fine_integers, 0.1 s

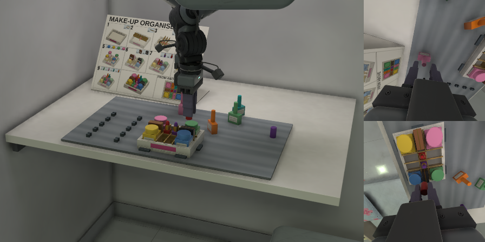R 188 52 131, 0 -1 -100, 89 -45 0, 19. L 460 27 110, -1 0 -100, -93 37 1, 32. Base. Camera -1319 312 767, 90 -14 -40, -14 -99 3
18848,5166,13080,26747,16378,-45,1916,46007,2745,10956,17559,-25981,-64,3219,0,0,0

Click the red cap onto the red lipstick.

21032,8551,13047,26756,16379,6,0,46013,2754,10943,17560,-25982,-60,3219,10,14,-2
